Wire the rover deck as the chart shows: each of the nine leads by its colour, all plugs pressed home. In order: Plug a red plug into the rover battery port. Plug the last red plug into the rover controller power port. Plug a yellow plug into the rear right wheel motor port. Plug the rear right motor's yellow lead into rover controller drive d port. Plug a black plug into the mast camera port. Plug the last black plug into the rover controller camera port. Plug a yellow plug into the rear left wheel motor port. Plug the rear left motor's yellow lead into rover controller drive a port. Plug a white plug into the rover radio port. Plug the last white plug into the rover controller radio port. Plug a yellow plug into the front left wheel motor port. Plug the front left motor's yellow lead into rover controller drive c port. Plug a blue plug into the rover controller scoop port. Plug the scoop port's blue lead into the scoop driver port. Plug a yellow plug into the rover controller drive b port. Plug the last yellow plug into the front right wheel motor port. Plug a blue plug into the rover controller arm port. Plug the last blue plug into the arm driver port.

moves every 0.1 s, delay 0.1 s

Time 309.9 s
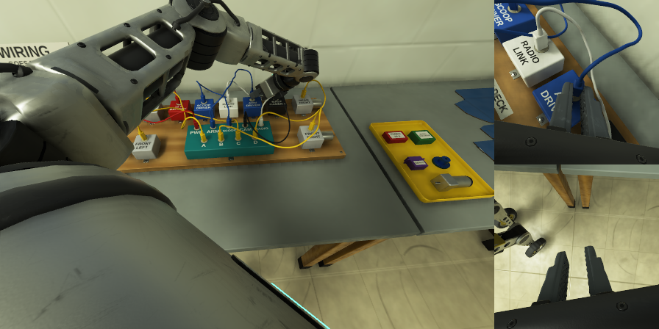C553 R626565241489595528593500537021e607528160 L505593396443567548564500577011e479528337 E535553

L500515501
hold
L500510501
hold
hold
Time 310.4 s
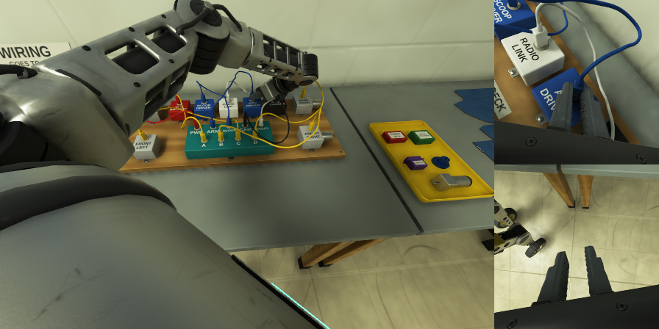C553 R626565241489595529593500537021e607528160 L505595396442566548564500577011e480530337 E535553

L500505501
L500500500
L501498500
hold
hold
hold
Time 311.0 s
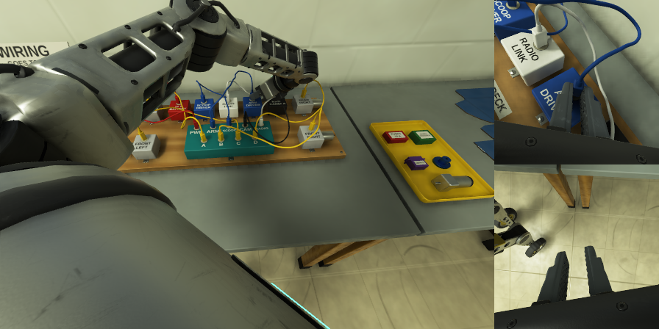C553 R626565241489595528593500537021e607528160 L505594396443567547564500577011e478529337 E535553

L501499500500500500511
Le503496500
hold
hold
R497492504501500500500 L505494495
